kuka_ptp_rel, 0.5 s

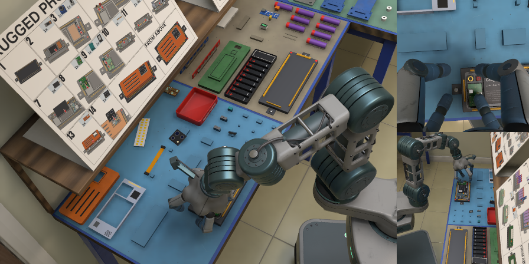R joints 11 -44 -3 117 29 52 171, 564 54 55, 30 -16 -94, -92 -31 -24, 63, tips 0 -40 158, 40 0 157, 0 42 158, -40 0 158. Torso joints 428. Base. Camera 434 551 1061, 12 -58 -81, -99 -10 -8

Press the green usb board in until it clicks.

PTP_REL {A1 0.11, A2 0.16, A3 0.63, A4 0.53, A5 -0.79, A6 -0.94, A7 0.71}
GRIP(62.7)
